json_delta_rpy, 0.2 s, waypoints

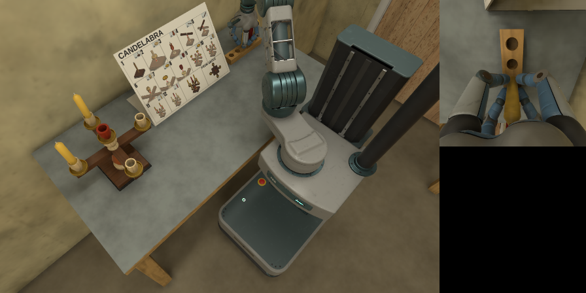R -257 -545 58, 0 0 -100, -71 -70 0, 23, tips 0 -21 158, 22 0 157, 0 22 157, -22 0 157. Base. Camera 595 137 938, -37 -36 -86, -71 71 1

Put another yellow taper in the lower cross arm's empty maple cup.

{"arm": {"position": {"x": 0.3, "y": 0.1, "z": 0.4}, "grip": 0.08, "thumb": {"thumb_x": 0.0, "thumb_y": 6.0, "thumb_z": 0.0}, "index": {"index_x": -5.0, "index_y": 0.0, "index_z": 0.0}, "middle": {"middle_x": 0.0, "middle_y": -5.0, "middle_z": 0.0}, "ring": {"ring_x": 5.0, "ring_y": 0.0, "ring_z": 0.0}}}
